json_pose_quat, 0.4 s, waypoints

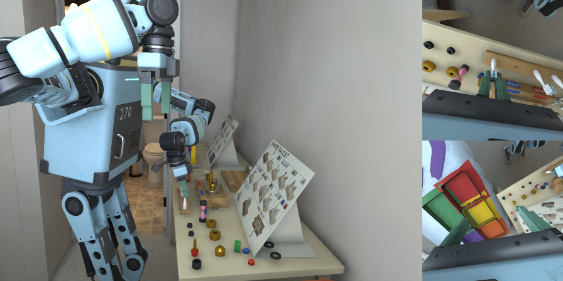R 337 -428 1232, 0 0 -100, 0 100 0, 110. L 316 -44 876, 24 9 -97, -35 94 0, 11. Base. Camera 549 -1049 1317, -14 97 -22, 99 15 4
{"right": {"position": [0.337, -0.428, 1.232], "rotation": [0.001, 0.000, 1.000, 0.001], "gripper": 0.110}, "left": {"position": [0.316, -0.044, 0.876], "rotation": [0.127, -0.176, 0.976, 0.022], "gripper": 0.011}, "base": [0.000, 0.000, 0.000]}

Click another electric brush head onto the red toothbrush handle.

{"left": {"position": [0.316, -0.042, 0.894], "gripper": 0.000}}
